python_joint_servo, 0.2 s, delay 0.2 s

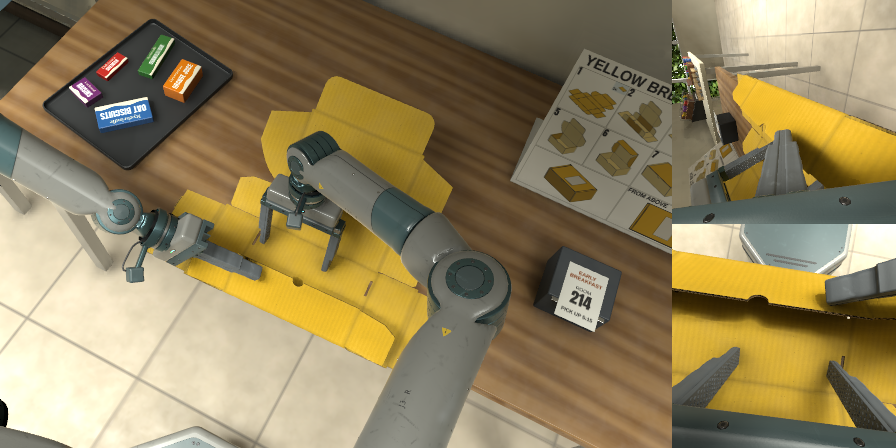R joints 88 9 -105 77 -78 79 -115, 597 18 797, -20 -1 -98, -2 100 0, 120. L joints 96 47 -133 124 144 7 19, 506 58 840, 22 -82 -53, -15 51 -85, 0. Torso joints 651. Base. Camera 165 -174 1861, 43 12 -89, 43 -90 9
right.servo_j([1.532, 0.149, -1.835, 1.343, -1.359, 1.381, -2.014])
right.gripper.move(0.120)
left.servo_j([1.670, 0.815, -2.324, 2.171, 2.521, 0.117, 0.332])
left.gripper.move(0.000)
torso.move(0.651)
base.move(0.000, 0.000, 0.000)

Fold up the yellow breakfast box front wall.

right.servo_j([1.523, 0.147, -1.838, 1.337, -1.360, 1.378, -2.024])
left.servo_j([1.655, 0.808, -2.311, 2.150, 2.517, 0.117, 0.334])
